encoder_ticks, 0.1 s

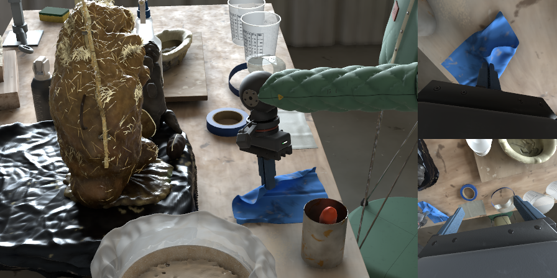R joints 114 20 -87 95 113 -98 77, 703 80 351, 0 0 -100, 0 -100 0, 110. L joints -27 106 18 119 92 -84 77, 586 563 52, -9 17 -98, 66 -73 -19, 2. Torso joints 519. Camera 761 1793 911, -3 -86 -52, -100 5 -1
3340,2279,1053,3127,3332,930,2920,110,1738,3253,2250,3398,3091,1094,2924,2,519

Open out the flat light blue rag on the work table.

3340,2279,1053,3127,3332,929,2921,110,1691,3360,2272,3399,3112,1076,2912,0,519
